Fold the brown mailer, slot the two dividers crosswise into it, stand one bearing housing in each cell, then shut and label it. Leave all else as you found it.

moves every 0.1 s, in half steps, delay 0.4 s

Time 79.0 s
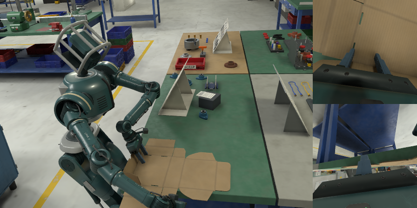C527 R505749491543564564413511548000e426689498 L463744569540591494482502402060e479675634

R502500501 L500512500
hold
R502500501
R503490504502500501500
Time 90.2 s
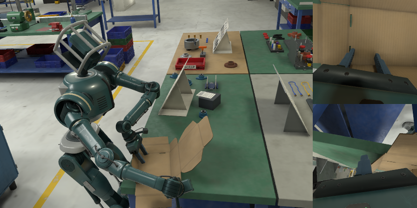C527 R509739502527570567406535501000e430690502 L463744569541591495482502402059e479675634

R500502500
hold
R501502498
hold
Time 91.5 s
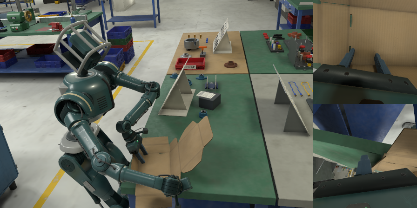C527 R506740506526570567407537497000e426694501 L463744569540591495482502402059e479675634

R465492515493480492500
R470500518490480490500
R472502521487480491500
R474502522487480491500
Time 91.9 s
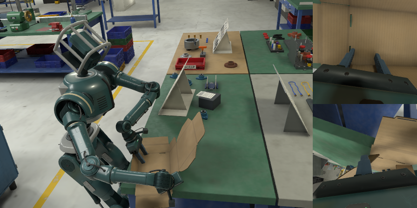C527 R496735507520572566410540483000e415694495 L463744569540591495482502402059e479675634

R479502522488482489500
R485500519487482486500
R489498519485482485500
R489498519487484486500
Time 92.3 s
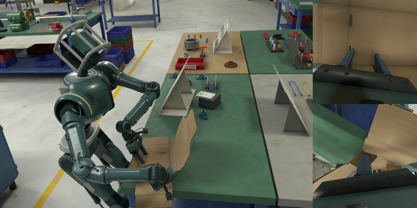C527 R489734512516576563417545466000e408694492 L463744569541591495482502402059e479675634

R493498512493490492500
R499500502
hold
hold
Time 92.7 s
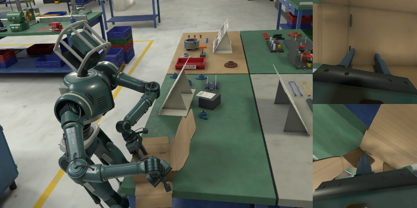C527 R486733516517581556428549451000e403693490 L463744569540591495482502402059e479675634

R502500513494492494500
R500498525487484486500
R500496530484482484500
R501498528484482484500
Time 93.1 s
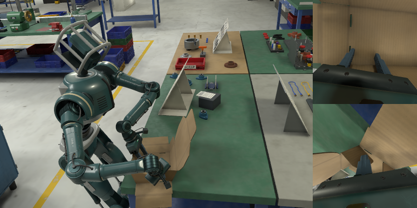C527 R485733517517582555431549448000e402693489 L463744569541591495482502402059e479675634

R504500525485482485500
R506502526484482487500
R509504525484482487500
R512506525484482487500
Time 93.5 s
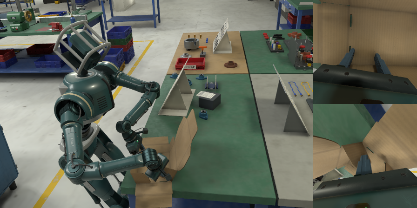C527 R485733522519585548442550436000e401692489 L463744569541591495482502402059e479675634

R516506525482480483500e512514511
R520506527482480483500
R523508524483482489500
R523510517486484492500
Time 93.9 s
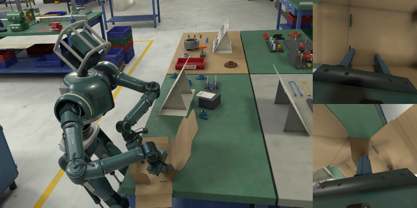C527 R487733528522589541457546423000e402693489 L463744569541591495482502402059e479675634

R514508508493490496500
hold
hold
hold
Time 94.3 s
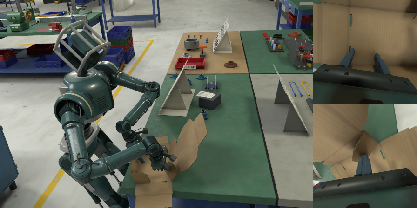C527 R491734533527591532473539412000e406695492 L463744569541591495482502402059e479675634

R488490480499498511500
R476482461496498520500
R479482452495496525500
R489488449497492526500
